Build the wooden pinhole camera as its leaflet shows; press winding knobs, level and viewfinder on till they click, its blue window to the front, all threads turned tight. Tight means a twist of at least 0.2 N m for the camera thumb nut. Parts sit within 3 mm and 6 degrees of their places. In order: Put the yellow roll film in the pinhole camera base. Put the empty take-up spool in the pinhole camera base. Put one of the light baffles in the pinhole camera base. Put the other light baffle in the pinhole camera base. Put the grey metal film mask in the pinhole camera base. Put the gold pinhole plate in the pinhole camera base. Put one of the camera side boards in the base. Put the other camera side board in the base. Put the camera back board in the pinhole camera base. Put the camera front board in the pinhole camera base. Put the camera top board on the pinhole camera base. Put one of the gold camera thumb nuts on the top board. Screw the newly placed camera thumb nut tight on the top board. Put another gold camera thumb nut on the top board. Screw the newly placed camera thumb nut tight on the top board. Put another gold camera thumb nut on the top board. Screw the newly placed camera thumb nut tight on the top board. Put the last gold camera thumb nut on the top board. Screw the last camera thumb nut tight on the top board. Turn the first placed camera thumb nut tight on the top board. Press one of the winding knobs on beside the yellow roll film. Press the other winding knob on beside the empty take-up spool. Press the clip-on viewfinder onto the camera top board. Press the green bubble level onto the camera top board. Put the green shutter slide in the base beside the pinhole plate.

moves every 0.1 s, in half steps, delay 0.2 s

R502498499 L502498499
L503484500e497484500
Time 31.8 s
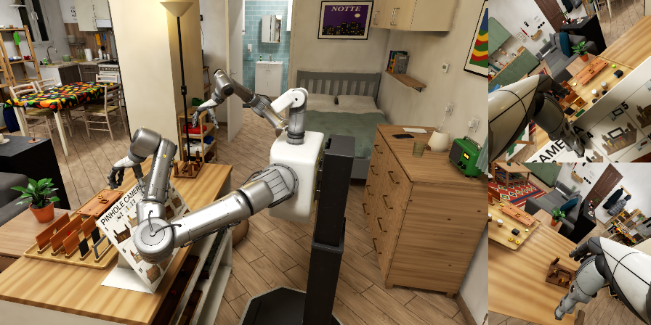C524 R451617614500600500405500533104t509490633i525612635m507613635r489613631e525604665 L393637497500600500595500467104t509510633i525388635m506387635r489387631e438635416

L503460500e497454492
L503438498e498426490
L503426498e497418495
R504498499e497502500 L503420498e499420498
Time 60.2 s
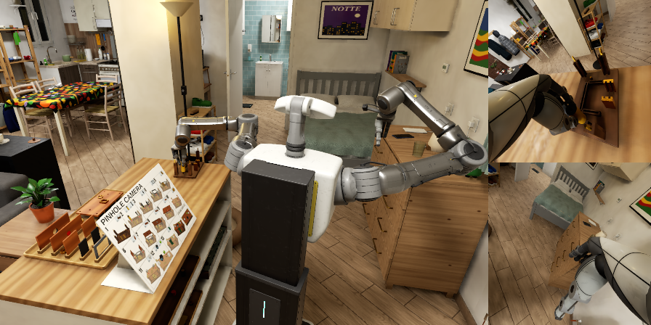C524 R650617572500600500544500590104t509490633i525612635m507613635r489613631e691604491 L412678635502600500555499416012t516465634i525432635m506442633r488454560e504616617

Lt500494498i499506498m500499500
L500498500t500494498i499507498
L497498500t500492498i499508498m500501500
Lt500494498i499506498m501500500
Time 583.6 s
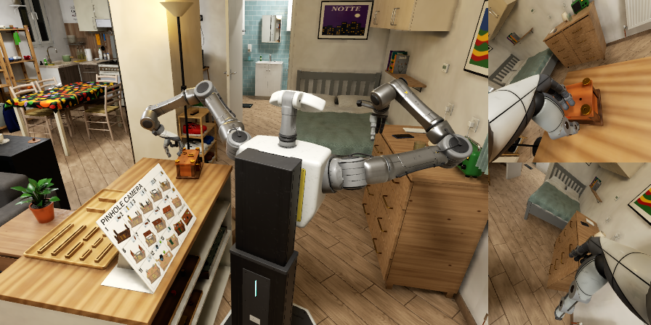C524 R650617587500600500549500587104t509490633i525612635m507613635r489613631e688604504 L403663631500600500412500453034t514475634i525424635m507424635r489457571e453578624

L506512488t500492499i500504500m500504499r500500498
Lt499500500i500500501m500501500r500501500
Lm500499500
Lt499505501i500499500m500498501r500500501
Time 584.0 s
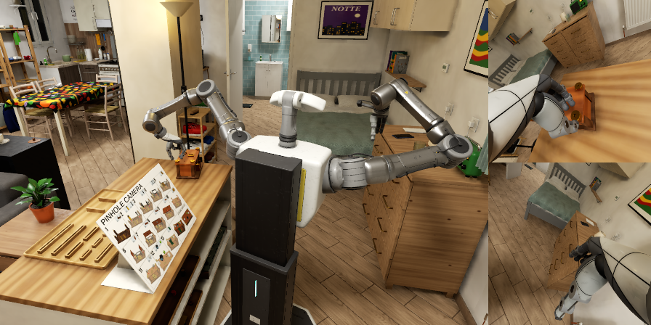C524 R651617587500600500549500587104t509490633i525612635m507613635r489613631e688604504 L407665627500600500412500452028t515470634i525426635m507426635r489456571e455577625

L502498496
L502504496
L500512497
L500516497
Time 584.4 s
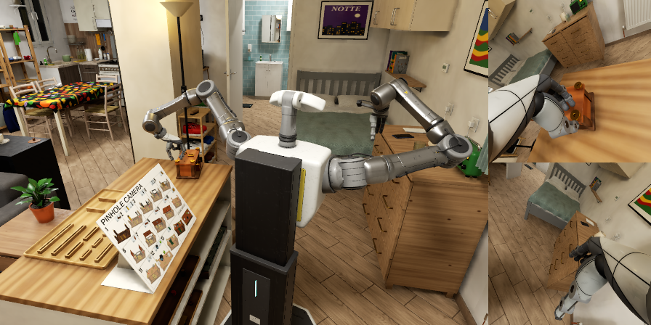C524 R651617587500600500549500587104t509490633i525612635m507613635r489613631e688604504 L407665627500600500412500453031t515473634i525426636m507426635r489457571e455578625

L500516497
hold
L500502497
hold
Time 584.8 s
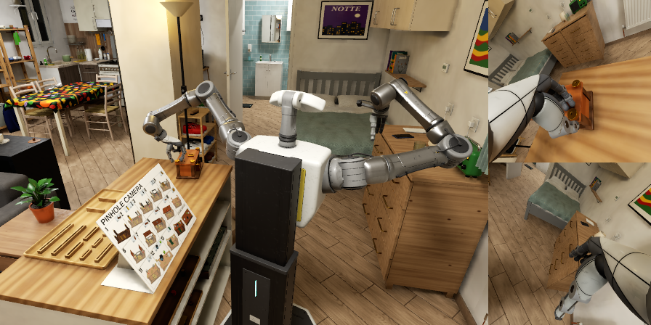C524 R650617587500600500549500587104t509490633i525612635m507613635r489613631e688604504 L407669627500600500412500453031t515473634i525426635m507426635r489457571e454579625

hold
Lt500498500i500502500m500502500
Lt501494499m500502499
Lt500498500m500501500
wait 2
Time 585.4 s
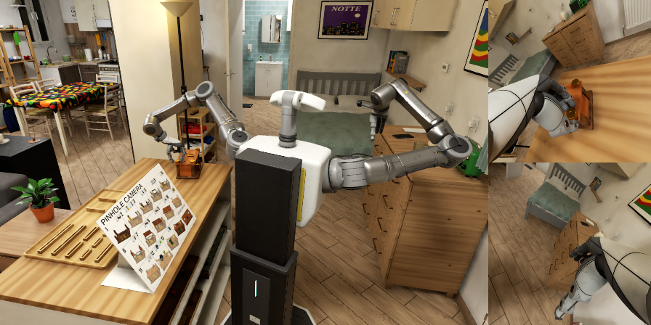C524 R651617587500600500549500587104t509490633i525612635m507613635r489613631e688604504 L407669627500600500412500453026t515470634i525428635m507427635r489457571e454579625

L502496499500492500500
L500496497500480500500
L502498496500446500500
L504498495500414500500
L504496495501396502500e534470500
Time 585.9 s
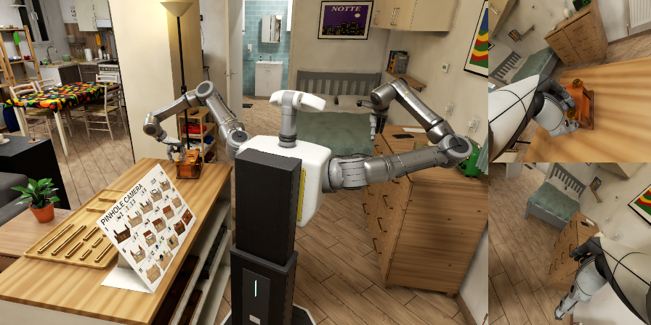C524 R650617587500600500549500587104t509490633i525612635m507613635r489613631e688604504 L407669627500600500415500447027t515471634i525428635m507427635r489457571e454579625

L502496496501392502500
L503496498503390500500
L503498498503398500500
L502498496500434500500
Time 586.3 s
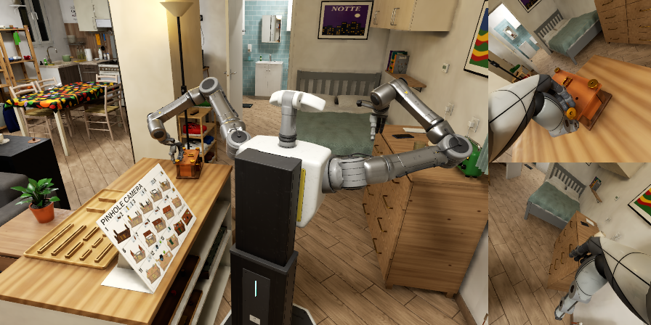C524 R651617587500600500549500587104t509490633i525612635m507613635r489613631e688604504 L407669627500600500466500406027t515471634i525428635m507427635r489457571e460574626

L500498497500474500500
L498498497
L498498497
hold
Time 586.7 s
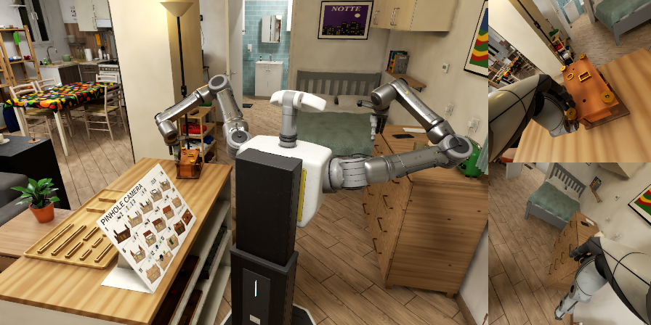C524 R651617587500600500549500587104t509490633i525612635m507613635r489613631e688604505 L408669627500600500514500401027t515471634i525428635m507427635r489457571e469572628

hold
Lt501497500i500504500m500504500
Lt501495500i500505500m500505500
Li500505500m500505500
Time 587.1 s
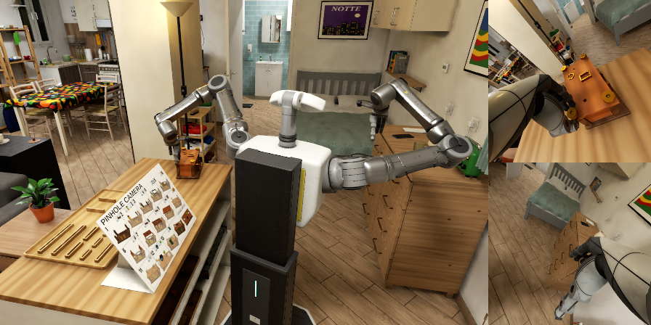C524 R651617587500600500549500587104t509490633i525612635m507613635r489613631e688604504 L407669626500600500514500401027t515471634i525428635m507427635r489457571e469572628

L500498497t501496500i500501500m500506500
Lt500499500i500502500m500501500
Lt501487496i499508498m500506497r500500499
Lt503475491i498514495m499512494r500500497
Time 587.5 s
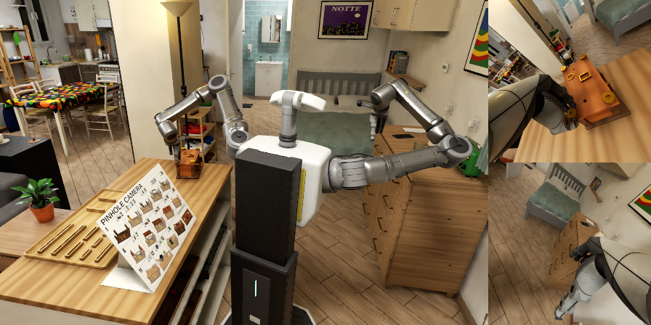C524 R651617587500600500549500587104t509490633i525612635m507613635r489613631e688604504 L407669627500600500514500401019t516467635i526431636m507432636r489457571e469572628

Lt502475490i498514495r500500497
Lt502478492i498512496r500500497
Lt502475490i497514495m500512494r500500497
Lt503472489i497515495m500514494r500500497
Lt503469487i497517494m500515493r500500497
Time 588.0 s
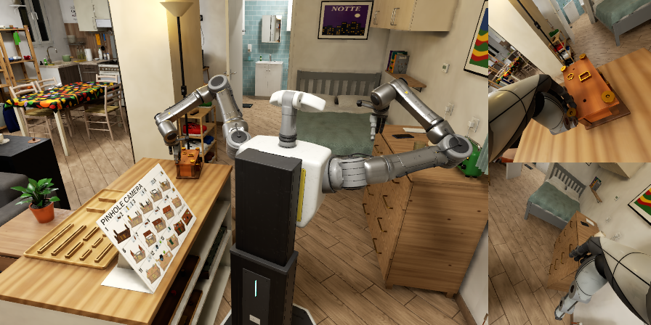C524 R651617587500600500549500587104t509490633i525612635m507613635r489613631e688604504 L407669627500600500514500401015t516464634i526433635m506433635r489457567e469572628

Lt503469486r500499497
L502500496t503469486r500499497
L503504498500502500500t503470486
L503504498500514500500t503470487r500499498
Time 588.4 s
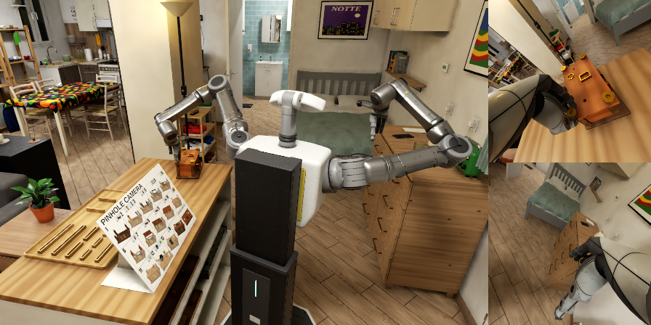C524 R650617587500600500549500587104t509490633i525612635m507613635r489613631e688604504 L407669627500600500514500401015t516464634i527433636m507433635r489456563e469572628

L502502499500528500500t503470487
L500502497500538500500t503470487r500498499
L500502497500538500500t503470487
L503502498500524500500t503470487
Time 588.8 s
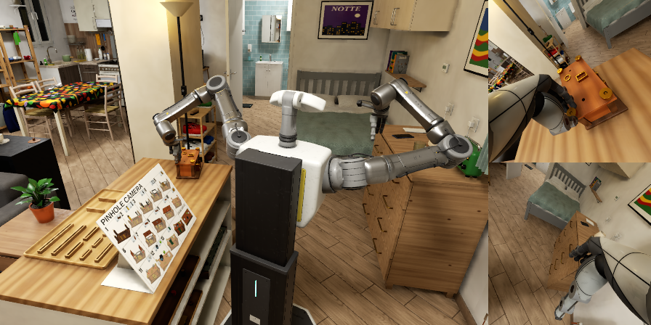C524 R651617587500600500549500587104t509490633i525612635m507613635r489613631e688604505 L407669627500600500501500400014t516464633i526433635m507433635r489455561e467572627

L503502498t503471487m499514494
L503502498500504500500t503471487
Lt503471487i496517493
Lt503471487
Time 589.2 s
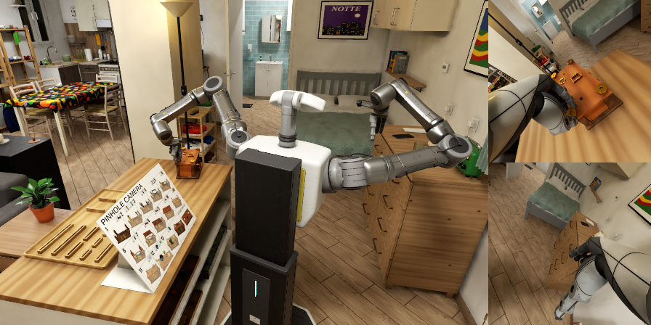C524 R650617587500600500549500587104t509490633i525612635m507613635r489613631e688604505 L407670626500600500487500401013t516463633i526433635m506434634r489453560e464573627

L502502499500504500500t502471487
L502502499500516500500t502471487e492498496
L502502499500528500500t502471488
L502500499500524500500t502471488
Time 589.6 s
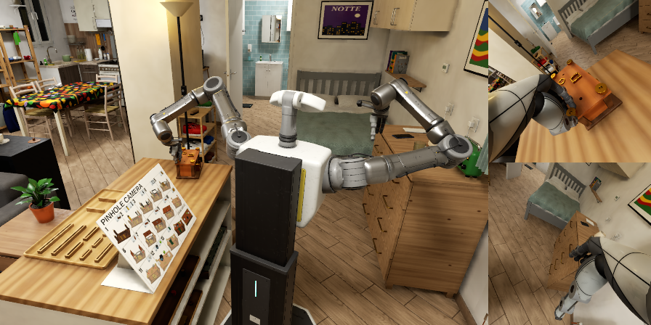C524 R651617587500600500549500587104t509490633i525612635m507613635r489613631e688604505 L407670627500600501485500401014t516463633i525433635m505434634r489453560e463574627

Lt502471488m501513495
Lt502471488m501512495
Lt502471487
L503502498499504498500t502470487
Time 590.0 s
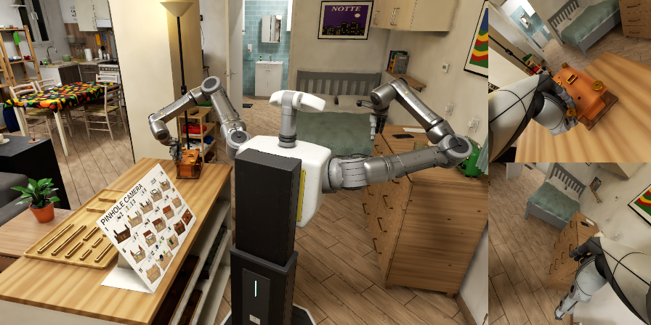C524 R650617587500600500549500587104t509490633i525612635m507613635r489613631e688604505 L407670627500600501474500404014t516464633i525433635m505435634r489453560e461574626

L503502498499518498500t501470487
L503500498500530500500t501471488
L503500498500524500500t501471487
L505502497500512500500t501471487
Lt501470487i498519493m501511495
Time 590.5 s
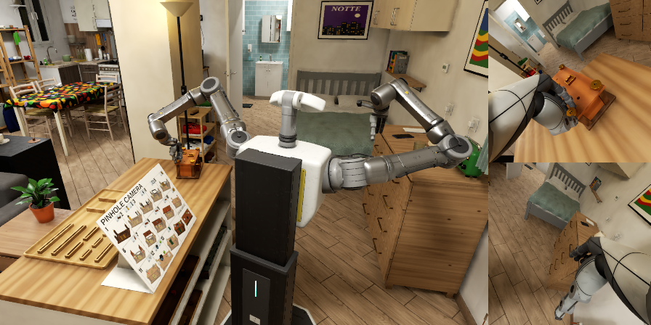C524 R650617587500600500549500587104t509490633i525612635m507613635r489613631e688604505 L407670627500600500465500406014t516464633i525432635m505435634r489453560e460574626

L505500497t501471487
Lt500471487
L505500497500506500500t500471487
L505500497500518500500t500471488
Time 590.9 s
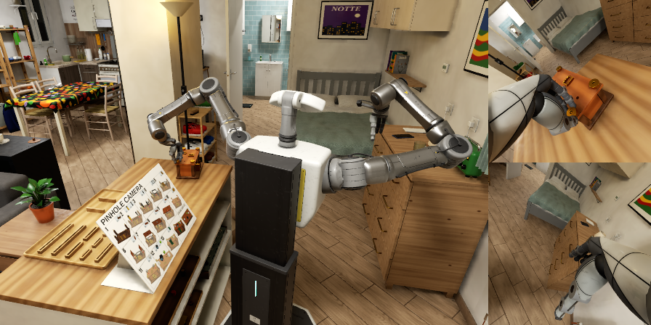C524 R650617587500600500549500587104t509490633i525612635m507613635r489613631e688604505 L407670627500600500461500408014t516464633i526433635m506435634r489453560e459575626

L505500497500530500500t500471488
L503500498500526500500t500471488
Lt500471487
Lt500471487
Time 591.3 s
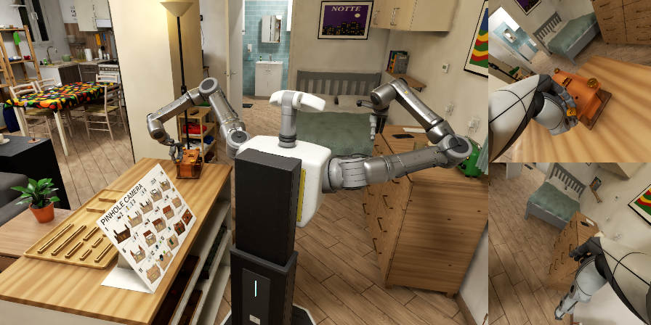C524 R650617587500600500549500587104t509490633i525612635m507613635r489613631e688604505 L407670627499600501453500412014t516464633i526433635m506435634r489453560e458575625

Lt500471488
L505500497499506498500t500471488
L505500497499520498500t500470488
L505500497500530500500t500470488
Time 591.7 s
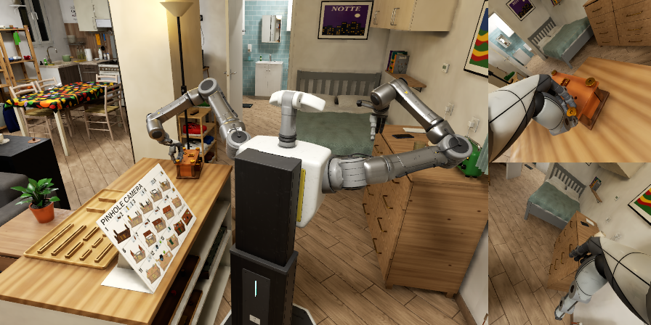C524 R650617587500600500549500587104t509490633i525612635m507613635r489613631e688604504 L407670627500600501449500414014t516464633i526433635m506435634r489453560e457576625

L505500497500526500500t500470487m500509496
Lt500470487m500506498
Lt500470487i496520492m500505498
Lt499470487
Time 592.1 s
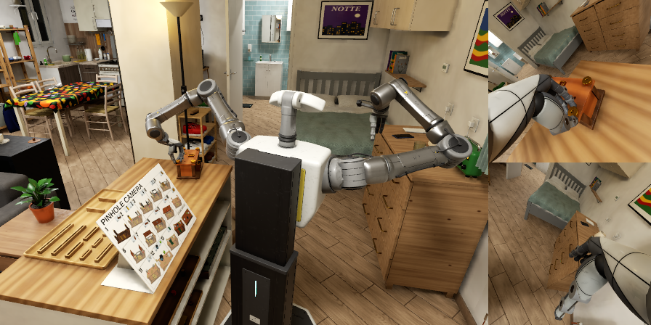C524 R650617587500600500549500587104t509490633i525612635m507613635r489613631e688604504 L407670627500600500437500423012t516464633i527432635m506439633r489453560e456577625

Lt499470487
Lt499470487
L500498497500500500500t499470487
Lt499470487
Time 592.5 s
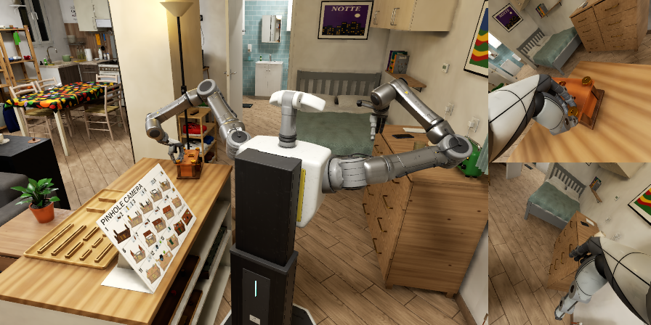C524 R650617587500600500549500587104t509490633i525612635m507613635r489613631e688604504 L407670627500600500436500423012t516463633i526432635m506438633r489453560e456577625

Lt499470487
Lt499471487i496521492m500504498
L500498497500500500500t499471487
Lt499471487
Lt499471487
Lt499471487
Lt499479492i497515495m500503499
Lt499494498i499505499m500501500
Lt500501500i500499500m500499500
hold
Li500499500m500499500
Lt500500499m500498500
Lt500503500i500497500m500496500
Lt499508500i499493499m500490500r500502503
Li499493499m501488501r500503507
Lt499504501i499497500m501492502r500503507
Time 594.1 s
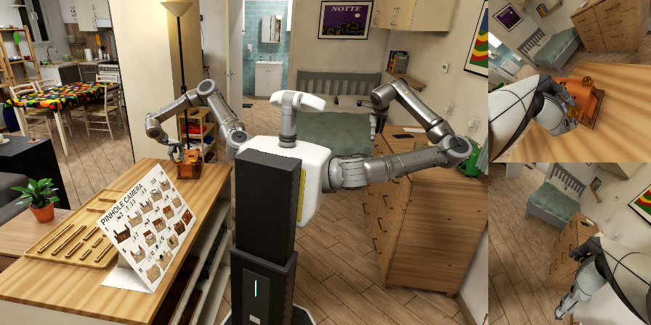C524 R650617587500600500549500587104t509490633i525612635m507613635r489613631e688604505 L407670627501600500436500423018t516466633i527429636m506436633r489453560e456577625

L500492497i500502501m501498502r500501506
L502474496m500501501r500500504
L507458495501498502500i500502500m500501500
L515462497501488502500
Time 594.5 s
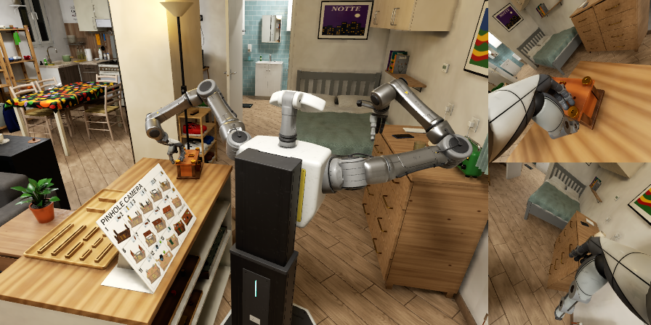C524 R651617587500600500549500587104t509490633i525612635m507613635r489613631e688604505 L407669627501600500436500423033t515473634i526423636m507424635r489457568e456577625

L522474497500476500500r500500501
L527488496500466500500
L529494497500462500500
L529498497500460500500
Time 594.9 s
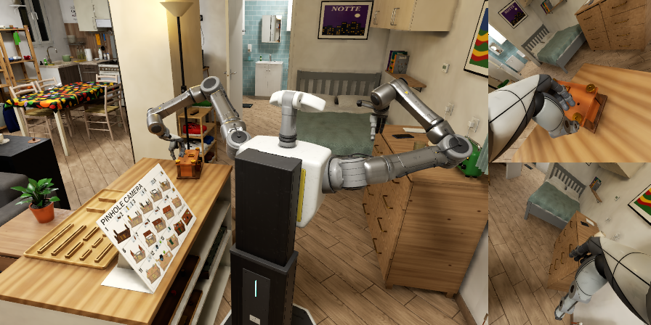C524 R651617587500600500549500587104t509490633i525612635m507613635r489613631e688604505 L409663626500600500443500418031t515473634i526426636m507426635r489457571e461573626

L529498497500460500500
L531498495500460500500
L531498495500462500500
L531498495500460500500
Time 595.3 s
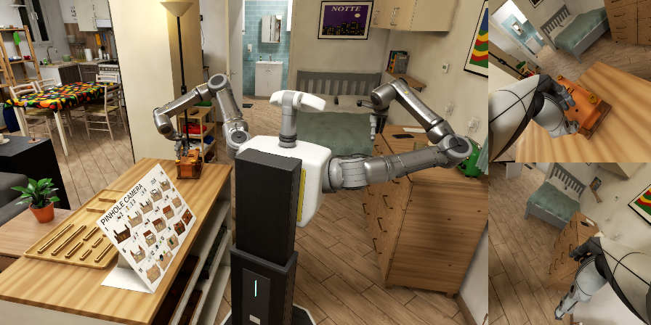C524 R651617587500600500549500587104t509490633i525612635m507613635r489613631e688604505 L415662626500600500468500405031t515473634i526426636m507426635r489457571e470570627

L529498497500460500500
L529498497500460500500
L529498497500462500500
L529498497500462500500e565490499
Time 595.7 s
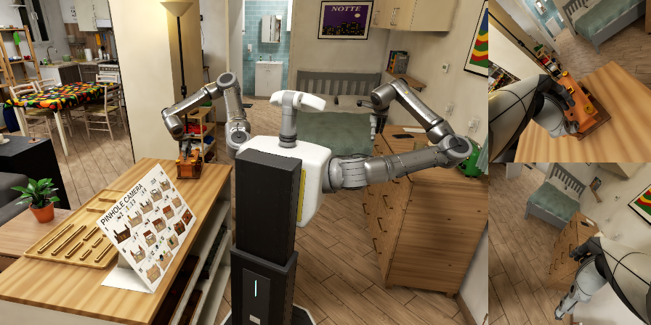C524 R651617587500600500549500587104t509490633i525612635m507613635r489613631e688604505 L421662626500600500496500400031t515473634i526426636m507426635r489457571e481569628

L529500497500464500500
L522510497500470500500
L515518497500480500500
L506514498500490500500
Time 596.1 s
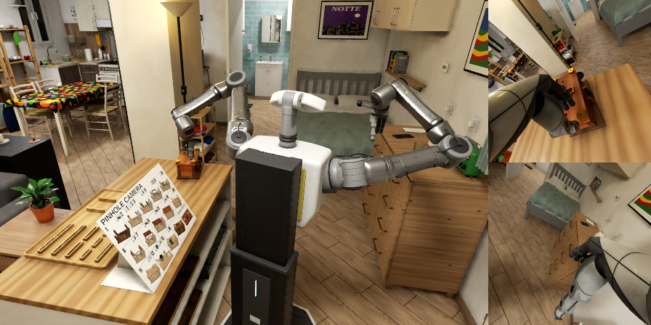C524 R651617587500600500549500587104t509490633i525612635m507613635r489613631e688604505 L427663626500600500523500403031t515473634i526426636m507426635r489457571e493567628

hold
hold
hold
L500506497t500498500i500502500m500502500
